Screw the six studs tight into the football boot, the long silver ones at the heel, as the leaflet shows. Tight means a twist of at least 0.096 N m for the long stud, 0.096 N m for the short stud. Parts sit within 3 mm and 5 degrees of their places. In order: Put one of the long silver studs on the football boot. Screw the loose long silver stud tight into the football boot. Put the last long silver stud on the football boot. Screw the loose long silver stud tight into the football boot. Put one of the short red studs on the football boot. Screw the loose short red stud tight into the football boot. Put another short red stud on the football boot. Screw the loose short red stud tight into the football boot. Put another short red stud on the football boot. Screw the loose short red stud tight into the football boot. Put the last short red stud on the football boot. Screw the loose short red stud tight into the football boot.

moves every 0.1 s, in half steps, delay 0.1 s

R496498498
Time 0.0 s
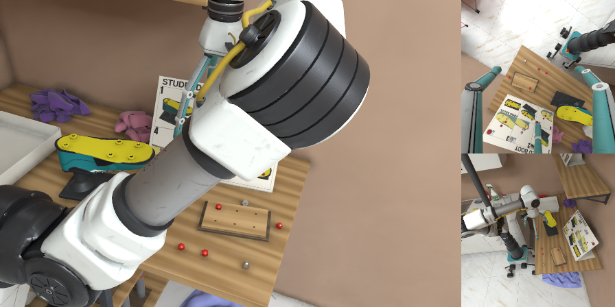C537 R503606414500600500404500529175t500404700i583548700m417548700e516538326

hold
R500496496
R506496494
R513494489503502499500
R520492483504504500500e510510473
R526492477504504500500e510514464
R533492472506504501500e510516460
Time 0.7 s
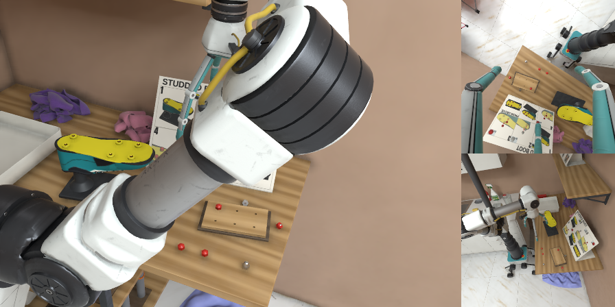C537 R505606413500600501405499530175t500404700i583548700m417548700e517540323

R537492468506504501500e513520455
R545492463506506501500e515524447
R548494456507506504500e517530443
R553496451507506504500e518534437
R555500448509506505500e519540433
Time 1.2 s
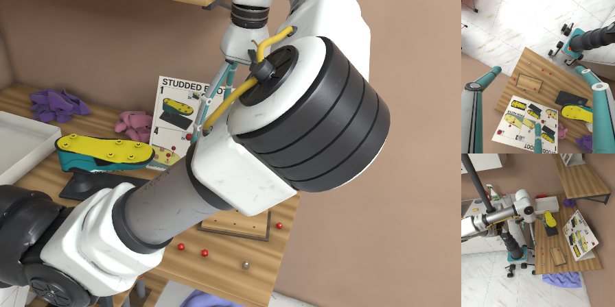C537 R514605407498600506406496534175t500404700i583548700m417548700e519544312

R556504446509506505500e520546432
R558510442511504506500e521552430
R556516441510504507500e524560429
R554522440510502507500e526566430
R550530440509500509500e527574433
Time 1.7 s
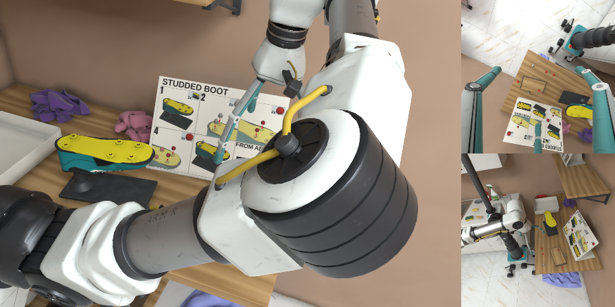C537 R525607396494599513407489536175t500404700i583548700m417548700e523554298

R546538443510498512500e528580435
R542544447510496512500e529586441
R536550453511494513500e531592446
R530556460511492513500e531596455
R523562469511488513500e533600463
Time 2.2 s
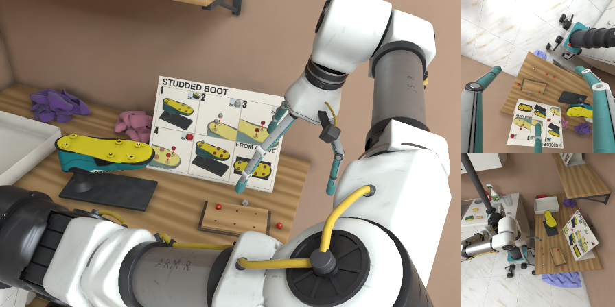C537 R534615386485597520408479533175t500404700i583548700m417548700e528570286

R515566476509484514500e534602475
R507570488510480512500e537604486
R499570497510478512500e537604495
R492570507510474512500e538602505
R485568515509472509500e537596515
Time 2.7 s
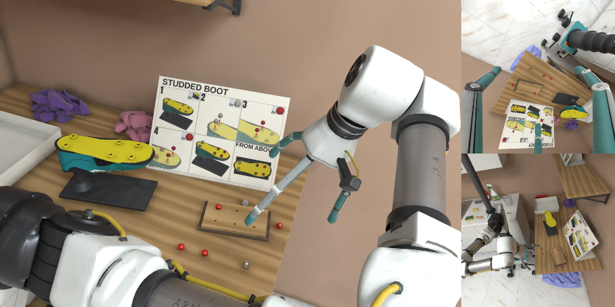C537 R536628383474593525407468521175t500404700i583548700m417548700e535590283

R478566525508470506500e538590527
R471560532509466505500e536584535
R466554539507464504500e537576542
R461550543508462502500e535566550
R460544546507462499500e534556556
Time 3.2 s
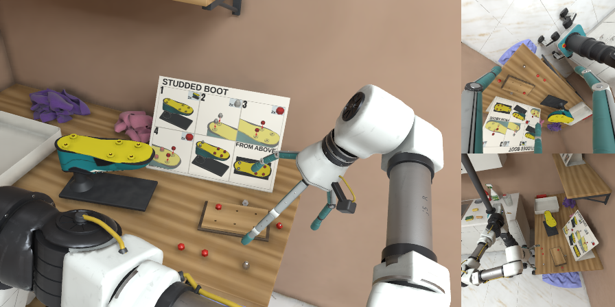C537 R531641388464590524407463498175t500404700i583548700m417548700e542606290

R457538547507460495500e531546562
R457530547506460492500e529536565
R457524547506460489500e528524567
R460518545504460488500e523512567
R462514541503462486500e522502566
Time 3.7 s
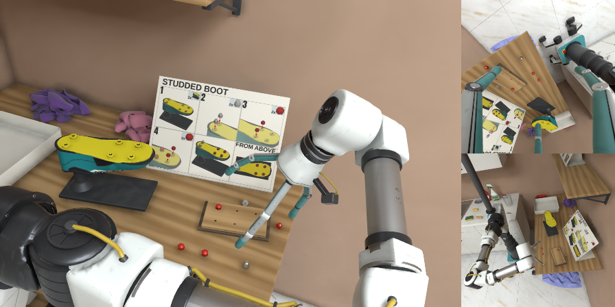C537 R525648397461590518409466474175t500404700i583548700m417548700e547613300

R466510539502462483500
R470506536502464483500
R473502533501466480500e513484557
R478498529501468480500
R481494526500470479500
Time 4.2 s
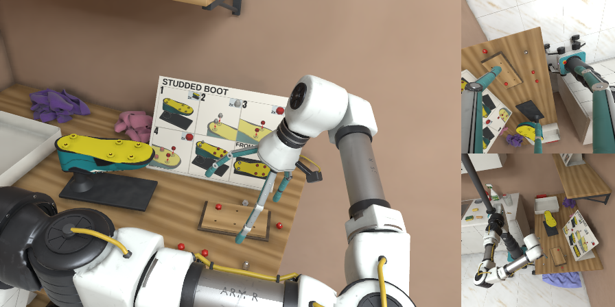C537 R519651405469594509417477450175t500404700i583548700m417548700e551611316

R486492522500472479500
R491490518498474478500
R494488515500476479500
R497488510498480478500
R502488510500482479500
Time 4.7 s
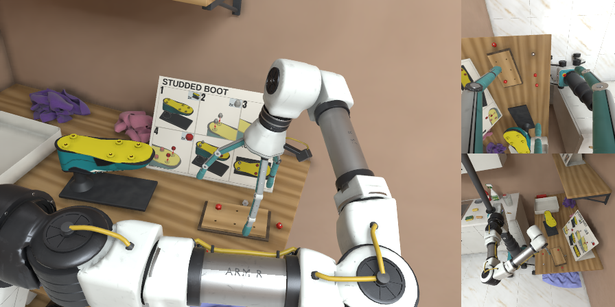C537 R518650408481598504425488435175t500404700i583548700m417548700e553609326

R503486506499484481500
R504486505499486481500
R505486503498488483500
R505486503497490485500
R506488501498490487500
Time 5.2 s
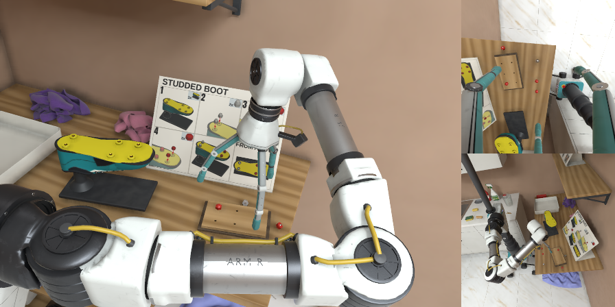C537 R520648410493600501431496428175t500404700i583548700m417548700e553608332

R504488500498492490500
R503490499500494491500
R501492498499496493500
hold
R498496499
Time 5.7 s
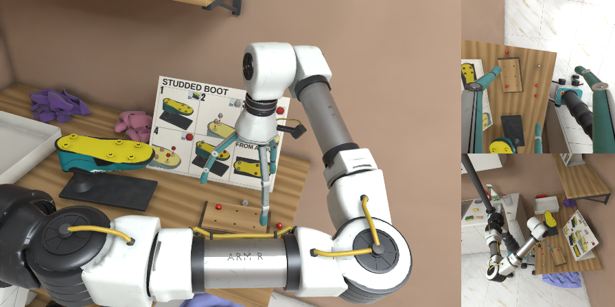C537 R522646410499600500434500425175t500404700i583548700m417548700e553607334

hold
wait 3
R495494497
hold
hold
hold
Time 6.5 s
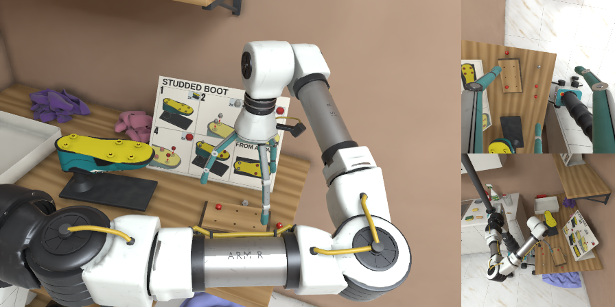C537 R521646410500600500435500424175t500404700i583548700m417548700e553607334

hold
R499496497500482500500t500505500i496498500m504498500
R504500497500462500500t500510500i491495500m509495500
R508528498500436500500t500512500i490494500m510494500
R513564498500420500500t500511500i491495500m509495500
R514600496500404500500t500511500i491495500m509495500
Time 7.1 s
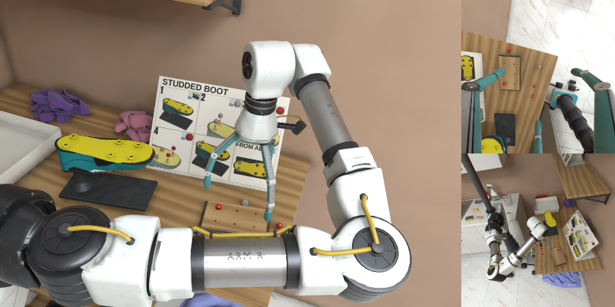C537 R522648410500600500452500412155t500417700i573542700m427542700e553608333

R513624493501392498500t500511500i491495500m509495500
R513636493503382499500t500511500i491494500m509495500
R513640493502378501500t500511500i491494500m510494500
R513642493502378501500t500511500i490495500m510494500
R511640492500380500500t500511500i490495500m510494500
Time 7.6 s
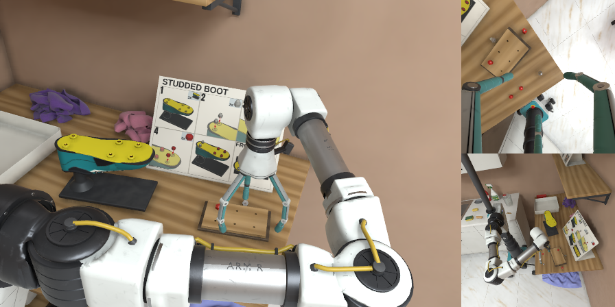C537 R526673409500600499524500403118t500436700i557533700m443533700e553613325

R510632494503386499500t500511500i490495500m510494500
R507622495503394499500t500511500i490494500m510494500
R504604497502410501500t500512500i490494500m510494500
R499586497500426500500t500512500i490494500m510494500
R497556501500450500500t500512500i490494500m510494500
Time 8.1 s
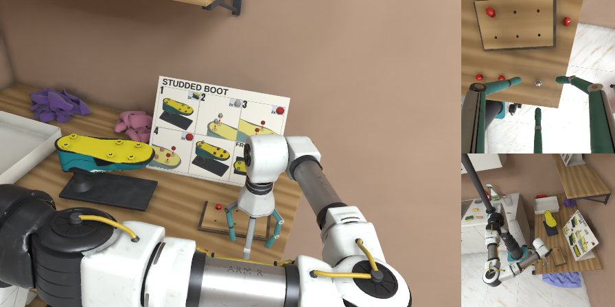C537 R527696408500600500579500439084t500453700i542525700m458524700e552616324

Rt500512500i490494500m511494500
Rt500513500i489494500m511494500
R496500498t500512500i489494500m511494500
Rt500506500i491494500m505497500
Rt500503500i495497500m505497500
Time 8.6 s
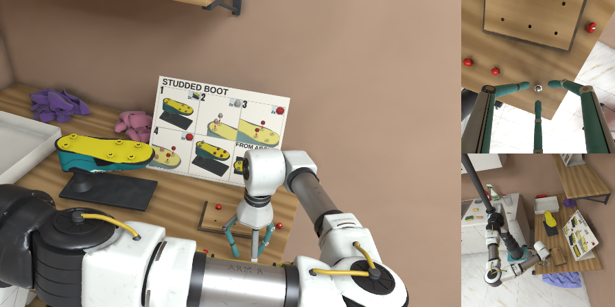C537 R527703409500600499591500458043t500474700i525515700m475514700e552618324

R498498499t500504499i496498499m505497499
R496508498t500501500i499500500m502499500
R496518498t500501500i498499500m502499500
R496524495i499499500
R497524496
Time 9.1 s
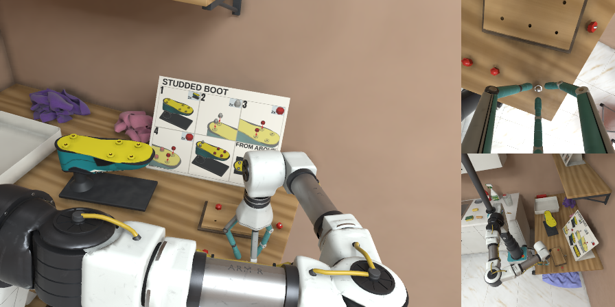C537 R527704408500600500591500458032t500478700i519511700m481511700e552618324

R497520496
R498516499t500503500i498499500m502499500
R498510499t500505500i496498500m504497500
Rt500505500i496498500m504497500
Rt500505500i496498500m504498500
